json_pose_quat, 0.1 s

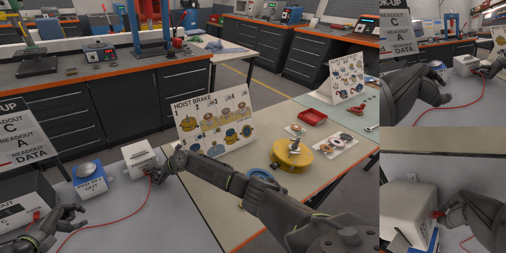R 636 -121 892, 62 78 -9, -14 0 -99, 0, tips 11 32 104, 13 50 106, 5 37 53, -8 36 47, -18 35 42. L 495 102 988, 14 -62 -78, -98 0 -17, 11, tips 13 -22 104, 13 -56 105, 5 -36 63, -8 -33 56, -18 -33 50. Base. Head -29 38. Camera 127 -42 1511, 69 -38 -62, -49 -87 0
{"right": {"position": [0.636, -0.121, 0.892], "rotation": [0.648, -0.682, 0.281, -0.191], "gripper": 0.000, "thumb": [0.011, 0.032, 0.104], "index": [0.013, 0.050, 0.106], "middle": [0.005, 0.037, 0.053], "ring": [-0.008, 0.036, 0.047], "little": [-0.018, 0.035, 0.042]}, "left": {"position": [0.495, 0.102, 0.988], "rotation": [0.170, 0.647, -0.685, 0.288], "gripper": 0.011, "thumb": [0.013, -0.022, 0.104], "index": [0.013, -0.056, 0.105], "middle": [0.005, -0.036, 0.063], "ring": [-0.008, -0.033, 0.056], "little": [-0.018, -0.033, 0.050]}, "base": [0.000, 0.000, 0.000], "head": [-0.509, 0.665]}

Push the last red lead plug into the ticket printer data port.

{"right": {"position": [0.636, -0.120, 0.893], "rotation": [0.653, -0.678, 0.271, -0.201], "thumb": [0.018, 0.050, 0.097], "index": [0.016, 0.030, 0.098], "middle": [0.005, 0.037, 0.052], "ring": [-0.009, 0.036, 0.046], "little": [-0.018, 0.036, 0.042]}, "left": {"position": [0.496, 0.102, 0.987], "little": [-0.018, -0.033, 0.051]}}
